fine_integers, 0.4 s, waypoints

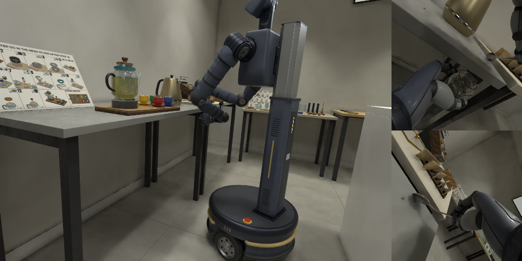R 538 -141 867, -1 -67 -75, 60 -60 53, 0, tips 13 42 124, 23 53 124, 6 55 125, -10 43 56, -22 42 51. L 491 -83 720, 67 -70 -26, -72 -69 0, 56, tips 15 -11 125, 24 -82 125, 7 -83 126, -10 -43 56, -22 -41 51. Base. Camera -559 1161 931, 67 -72 -19, -72 -69 7
53801,-14121,86685,23147,7587,-3024,0,1317,4211,12422,2304,5254,12450,564,5463,12537,-997,4313,5618,-2182,4165,5067,49103,-8268,72006,20025,-8547,15280,5611,1490,-1135,12452,2370,-8224,12549,662,-8267,12588,-1025,-4296,5620,-2211,-4148,5079,0,0,0

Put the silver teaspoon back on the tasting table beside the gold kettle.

53741,-13395,86563,22992,8834,-2339,0,1586,5689,11853,2136,4463,12110,520,4751,12201,-1008,4333,5608,-2145,4166,5062,49086,-8262,72053,20023,-8549,15284,4111,1790,-3556,12132,2242,-7021,12431,631,-6884,12333,-1056,-4239,5601,-2179,-4147,5069,0,-1,3
